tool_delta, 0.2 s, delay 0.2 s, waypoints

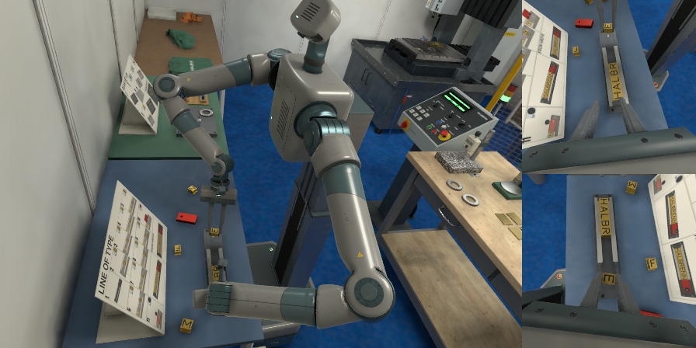R -33 988 814, -1 93 -37, -100 0 2, 30. L -10 970 533, -9 87 49, 98 0 19, 46. Camera 1910, 9 64 76, 99 -14 0

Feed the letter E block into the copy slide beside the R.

R514498525509500477489 L500500500500499500500
